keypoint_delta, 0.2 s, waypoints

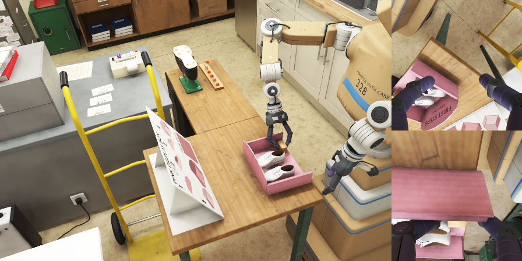R 259 993 975, 14 87 -48, 96 0 27, 20, tips 0 -18 145, 0 19 146. L 335 850 657, -23 97 11, -47 -1 -88, 60, tips 0 39 146, 0 -38 147. Base. Camera 1026, -7 67 74, 99 10 0

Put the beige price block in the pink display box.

R501503501488501496508501502t500494500i500506500 L500500500497500496501500504t500500500i500500500 B500500500
